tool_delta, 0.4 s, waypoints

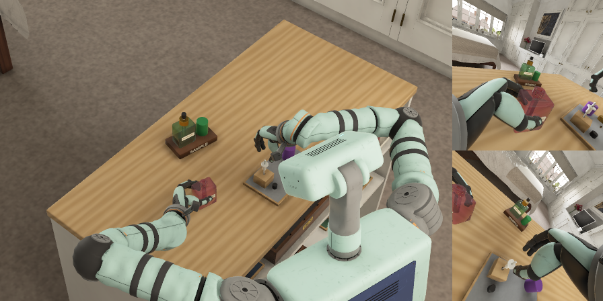R 157 1419 1284, -3 100 3, -59 -4 80, 32, tips 13 17 104, 18 62 105, 3 61 105. L -4 1479 1196, 75 40 52, 57 0 -82, 35, tips 12 -15 104, 17 -62 105, 3 -63 105. Base. Camera 1544, 3 74 67, 100 -4 0

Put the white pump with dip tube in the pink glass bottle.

R500500528499500499501t500500500i500500500m500500500 L484525517499500501485t503477494i500515497m500509497 B500500500
